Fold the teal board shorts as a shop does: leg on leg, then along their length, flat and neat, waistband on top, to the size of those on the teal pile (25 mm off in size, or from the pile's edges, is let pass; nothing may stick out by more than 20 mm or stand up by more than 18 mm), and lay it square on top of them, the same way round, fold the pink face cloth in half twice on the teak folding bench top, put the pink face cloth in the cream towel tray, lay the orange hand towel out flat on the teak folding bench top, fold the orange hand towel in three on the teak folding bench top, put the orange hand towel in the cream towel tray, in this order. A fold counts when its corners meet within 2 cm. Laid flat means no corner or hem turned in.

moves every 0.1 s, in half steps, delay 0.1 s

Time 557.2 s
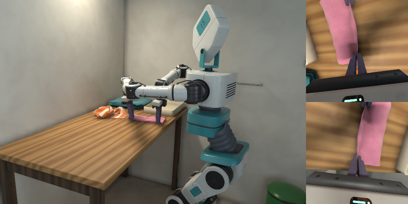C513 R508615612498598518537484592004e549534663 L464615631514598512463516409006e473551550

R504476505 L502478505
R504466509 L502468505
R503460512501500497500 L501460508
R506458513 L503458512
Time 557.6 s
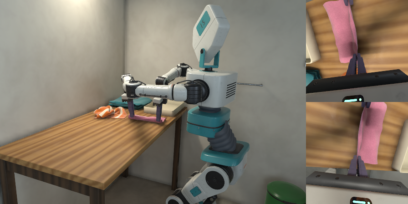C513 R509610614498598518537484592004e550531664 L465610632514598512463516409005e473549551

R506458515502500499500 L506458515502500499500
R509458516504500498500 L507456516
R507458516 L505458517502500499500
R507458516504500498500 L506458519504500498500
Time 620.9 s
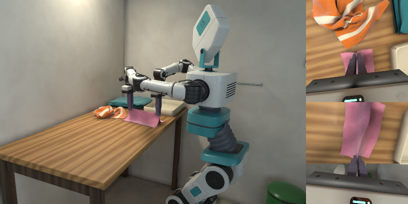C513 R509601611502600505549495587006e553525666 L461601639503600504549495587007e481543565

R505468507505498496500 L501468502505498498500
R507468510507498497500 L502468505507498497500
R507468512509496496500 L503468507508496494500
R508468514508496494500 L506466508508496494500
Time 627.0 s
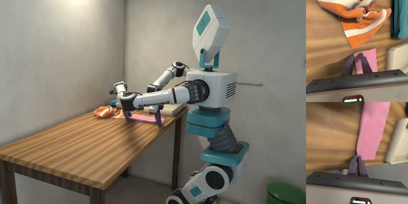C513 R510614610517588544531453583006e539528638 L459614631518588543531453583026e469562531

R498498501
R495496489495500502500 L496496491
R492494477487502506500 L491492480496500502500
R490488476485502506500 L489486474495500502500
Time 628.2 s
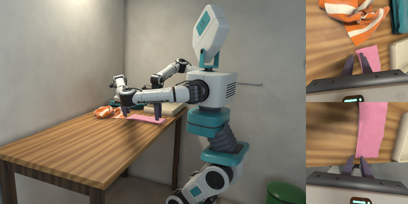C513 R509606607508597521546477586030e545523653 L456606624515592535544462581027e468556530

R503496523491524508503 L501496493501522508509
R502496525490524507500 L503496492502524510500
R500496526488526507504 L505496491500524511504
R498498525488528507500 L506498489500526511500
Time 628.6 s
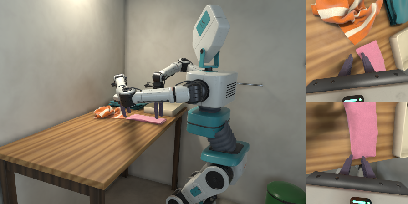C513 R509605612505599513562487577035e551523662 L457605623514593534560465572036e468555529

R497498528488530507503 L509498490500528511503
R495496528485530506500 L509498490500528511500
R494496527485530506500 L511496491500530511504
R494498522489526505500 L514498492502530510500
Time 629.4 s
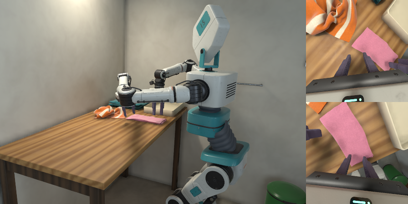C513 R508604623498600494588505548046e564526677 L462604618512595530590477536050e468554526

R494500516492516501504 L523500492500530511504
R494500516492516501500 L524500494500530509500
R496500515492516501500 L524502494500530509503
R494500516492516501500 L526502495500530509500
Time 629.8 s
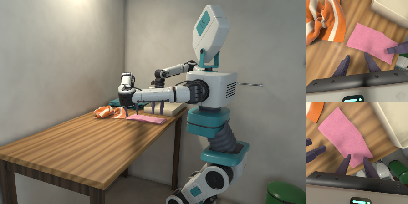C513 R507604626495599489592509537050e568527681 L466604617511595528597484517058e467554525

R493500514489516500503 L526502495500530509503
R493500514489516500500 L526502495501528508500
R494502516491516500504 L526502495501526506500
R490502522489522500500 L526502495501524506500
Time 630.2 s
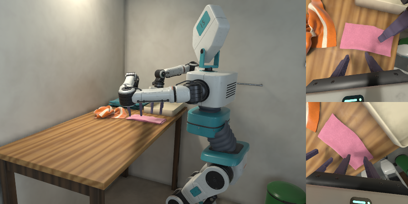C513 R505604630493598481597512523053e572530684 L472605616510596525599492491064e467554525

R485502526484528498503 L525502498501524506505
R484502529481530497500 L523502499498522505500
R484504529482530499503 L523502497498520505500
R485504526483528496500 L521502498500518504500
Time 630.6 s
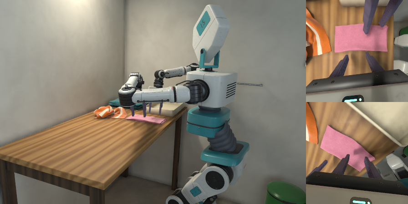C513 R503604634490596473599512505060e576533688 L477605615509597524597497475069e468554525

R483502527483526496503 L516502497502514504500
R484504524483524496500 L510500498501508502500
R486504523485522496500 L502500499
R485504522487520495500
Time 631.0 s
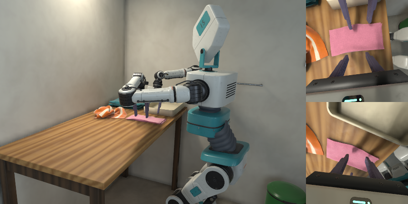C513 R499605641485591462598508480066e580537690 L481605614509597523593500463069e468554525

R486504519487518495504
R488502518488516497500
R489502516490514498500
R493502509495508498500
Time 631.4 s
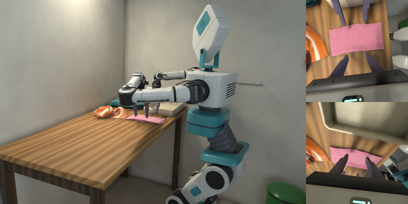C513 R496606645482588455594502466070e581540691 L481605614509597523593500463069e468554526

hold
hold
hold
hold
R499500498502500499500 L503500503
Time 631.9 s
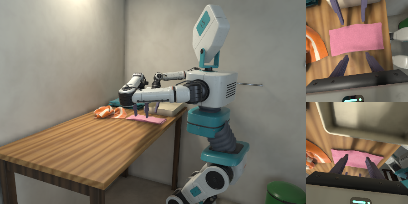C513 R495606647481587454593500463070e581541691 L481605614509597523593500463069e468554526

R501500497504500498500 L505500507
R502502495507500497500 L507502512
R501502493510500498497 L511504515
R502504488514500496500 L513506520500502500500
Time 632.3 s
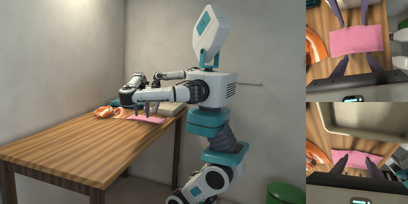C513 R495606646483589457593500463070e580540690 L483606616509597522593500463069e468554527

R503508488516500493500 L516510521500502500497
R502510488518500492500 L515512520
R501512487518500492500 L512514519
R500516489521500493500 L510520518
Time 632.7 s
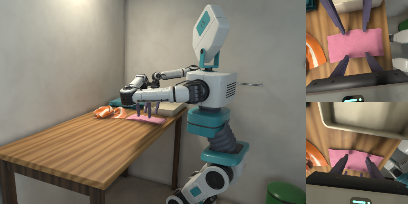C513 R496608643487594467593500463070e576536688 L486608620509597522593500462068e468555532

R500522491521500493500 L508524514
R499522494513500494500 L505522507
R501518497505500498500 L501518502
R500514500 L500514500
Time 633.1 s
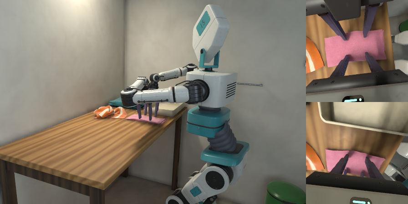C513 R495612641492598480593500463067e569533683 L487612623509597522593500462066e469557534

R500510500 L500510500
R500504500500500500497
hold
hold
R500500500500500500496
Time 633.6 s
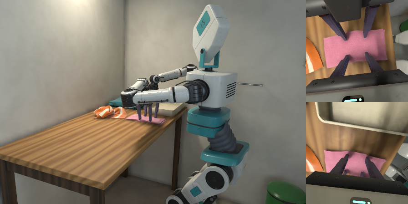C513 R496614641492598481593500462067e569534683 L487614623509597523593500462066e469558534

R500500500500500500508
R500500500500500500503
hold
hold
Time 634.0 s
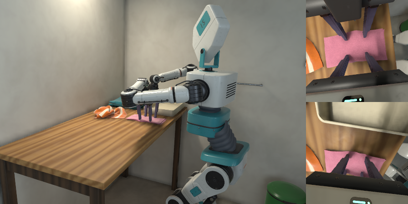C513 R496614641492598481593501462063e569534683 L487614623509597523593500462066e469558534

R500502500
R500504500 L500504500
R500506500
L502504499
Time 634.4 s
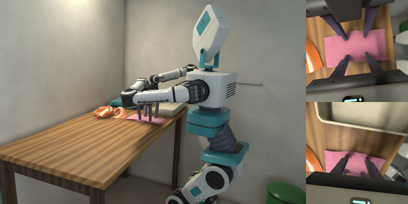C513 R496615641492598481593501462066e569534683 L487614623509597523593500462066e469558534

R500504500 L502504499
R500506500
R499506498500500500494 L500504500500500500495
R499506498
L502506499
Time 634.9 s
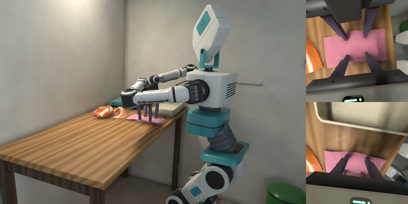C513 R496615641492598481593501462066e569534683 L487615623509597523593501462066e469558534

R500508500
L500504500
R500508500
R500508500500500500495 L501506502499500498496
R500510500
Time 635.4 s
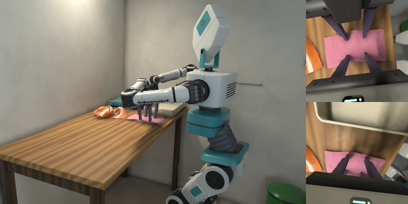C513 R496615641492598481593501462060e569535683 L487615623509597523593500462061e469558534

L500504500
hold
R500510500499500498496 L500504500500500500494
hold
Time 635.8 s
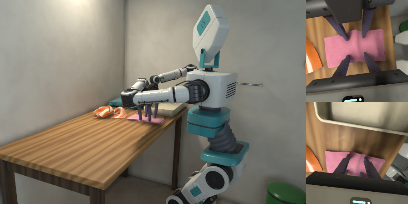C513 R496615641491598481593501462056e569535683 L487615623509597523593500462057e469558534

L498506501
hold
R500508500500500500494 L500506500498500501496
hold
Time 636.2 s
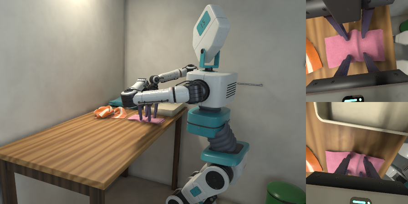C513 R496615641492598481593500462052e568535683 L487615623509597523593500462051e469558534

R500510500
hold
R500510500500500500496 L498504501500500500495
hold
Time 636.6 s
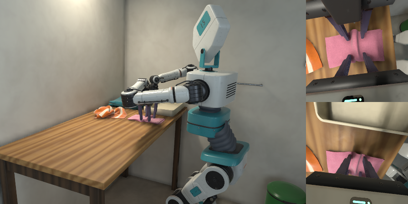C513 R495615641492598481593501462047e569535683 L488615623509597522593500462048e469558535

L500506500
hold
R500508500499500498494 L500506500499500498495
hold
R500510500
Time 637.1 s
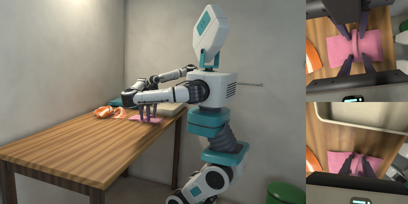C513 R495615641492598481593500463038e568535683 L488615623509597522593500462039e469558535

L498506501500500500500
R500510500500500500496 L498506501500500500495
hold
L500506500
hold
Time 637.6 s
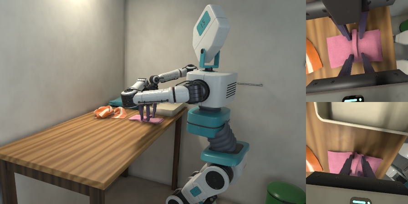C513 R495615641492598481593501463034e568535683 L487615623509597522593500462034e469558535

R501510502500500500494 L500506500500500500494
hold
hold
hold
R501510502501500497495 L500508500499500498495
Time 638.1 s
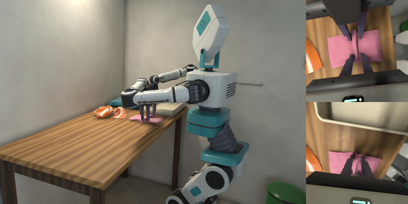C513 R495615641491598481593501463029e569535683 L488615623509597523593500462029e469558535

hold
R500510500500500500500 L500506500
hold
R501510502500500500495 L500506500500500500494
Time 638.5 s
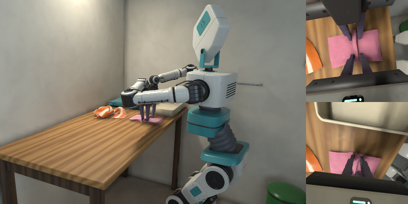C513 R495615641492598481593501463025e568535683 L488615623509597522593500462025e469558535

L500508500
hold
hold
R501510502499500498494 L498506501498500501495
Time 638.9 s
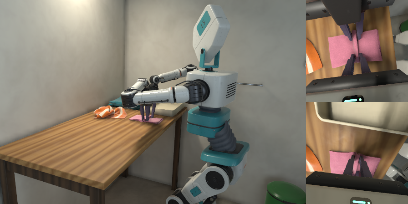C513 R495615641491598481593501463021e569535683 L488615623509597523593500462021e469558534

hold
L499508498
hold
R503510501502500499494 L499506498499500498494
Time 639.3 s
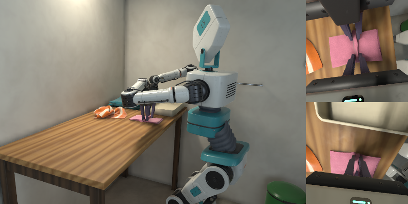C513 R495615641492598480593500463017e568535683 L488615623509597522593501462017e469558535

hold
L498508501
hold
R501510502499500498493 L500508500500500500493
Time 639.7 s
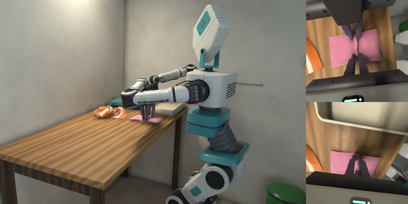C513 R495615641491598481593501463014e568535683 L488615623509597522592500462013e469558535

R500510500499500498493 L500508500500500500493
R500510500500500500494 L499508498500500500495
R501510502500500500494 L499508498499500498495
R501510502499500498494 L500508500497500499495
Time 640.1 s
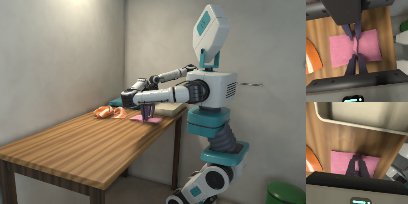C513 R495615641491598481593501463012e568535683 L488615623509597523592501462010e469558534

hold
hold
R503508501 L499506498
hold
hold
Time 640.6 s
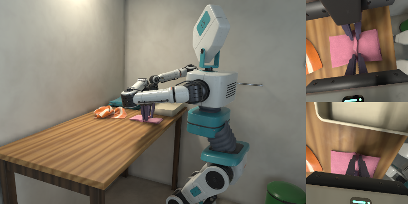C513 R495615641492598480593500463012e568535683 L488615623509597522592500462010e469558535

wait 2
R501506502 L500504500
R501502502 L500500500
R501494502 L499492498500498500500
R502486499502500499500 L499484498
R502476499 L500476500
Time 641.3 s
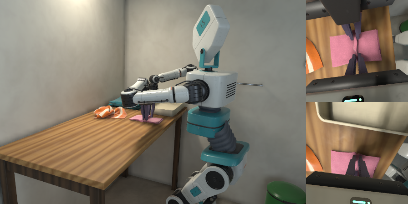C513 R495614641492598481593500463012e569535683 L488613623509597522593500463009e469558535

R500468500 L500470500
R500466500 L500468500
R501468502 L500466500
R503466501 L502466499
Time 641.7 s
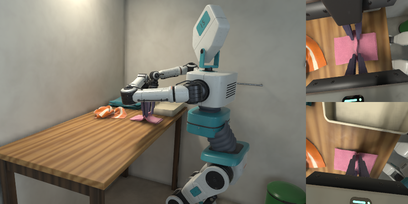C513 R496607641492598481593500463012e569531683 L488607623509597522593500463009e469555535

R502466499 L502466499
R504468498 L504466498
R504468498 L504468498499500498500
R505470498499500498500 L505470498
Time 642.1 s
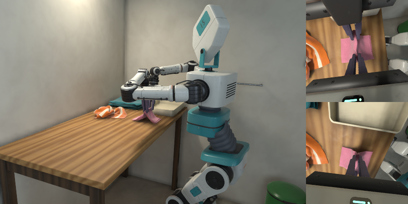C513 R496600641492598481593500463012e570528683 L488599623509597522593500463009e469551536

R510470498498500496500 L509472496498500496500
R514470498499500494500 L514472496498500495500
R520470496499500494500 L520470496498500495500
R526472495498500495500 L526472495498500495500
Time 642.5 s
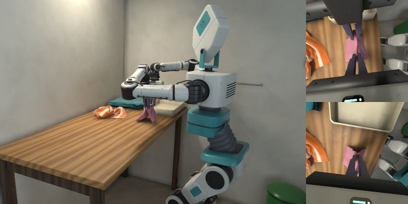C513 R499593640495598480593497463012e571525682 L491592622512597521593497463009e469548537

R528476494497500493500 L528474494498500495500
R530482494497500493500 L530480494497500493500
R530488494498500495500 L530488494497500493500
R530494494498500495500 L530496494497502493500
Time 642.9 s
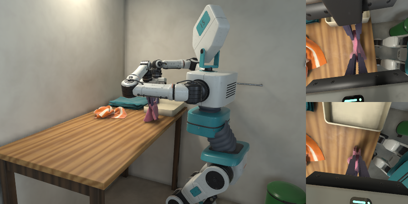C513 R505588639499598478592492463012e574523683 L497587621516597520593492463009e469546538

R530498494497500493500 L529500492497502493500
R532500493496500491500 L531500491497500493500
R532500493499500492500 L533500490497500493500
R533502490499500492500 L533502490497500493500
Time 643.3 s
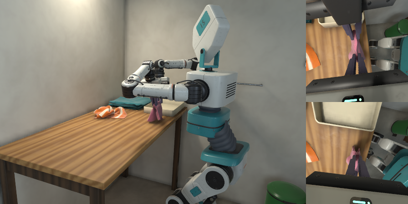C513 R512588637505597476592487463012e576522685 L504587619521596518592487463009e469546539

R535502489497500493500 L533502490497500493500
R535502491497500493500 L535502491497500493500
R534502492497500493500 L535502491497500493500
R529502492497500493500 L529502492497500493500
